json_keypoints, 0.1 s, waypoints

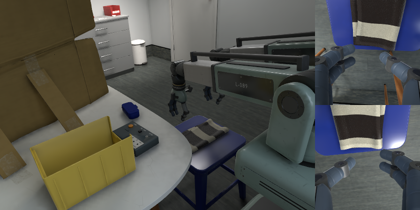R 620 -196 629, 5 0 -100, 100 -3 5, 40, tips 0 -29 146, 12 28 147, -12 28 147. L 631 42 630, 6 0 -100, -100 4 -6, 40, tips 0 29 146, 12 -28 147, -12 -28 147. Camera -89 664 1210, 72 -50 -48, -61 -79 -8
{"right": {"points": [613.9, -195.6, 749.2, 590.3, -194.6, 627.8, 649.9, -196.6, 630.9], "thumb": [0.0, -29.0, 145.6], "index": [11.5, 28.1, 146.7], "middle": [-11.5, 27.6, 146.7]}, "left": {"points": [624.2, 42.5, 749.8, 601.3, 43.5, 628.2, 661.0, 41.2, 631.7], "thumb": [0.0, 28.9, 145.6], "index": [11.5, -28.1, 147.0], "middle": [-11.5, -28.1, 146.6]}}

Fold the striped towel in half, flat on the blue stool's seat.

{"done": true}
